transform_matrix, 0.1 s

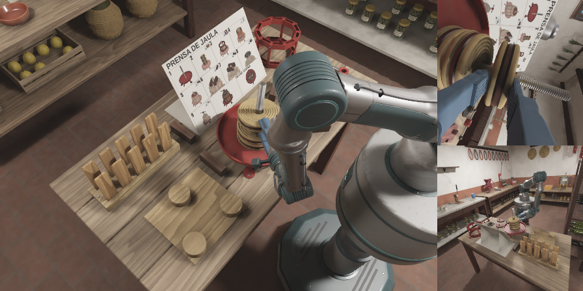R 455 83 199, 78 -61 -13, 11 -8 99, 34. Base. Camera 171 669 1029, 35 -43 -83, -79 -62 -1
matrix: 0.611 0.107 0.784 0.455 0.792 -0.078 -0.606 0.083 -0.004 0.991 -0.132 0.199; gripper: 0.034
base: 0.000 0.000 0.000

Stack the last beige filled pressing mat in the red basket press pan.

matrix: 0.614 0.100 0.783 0.456 0.790 -0.071 -0.609 0.082 -0.005 0.992 -0.123 0.199; gripper: 0.049
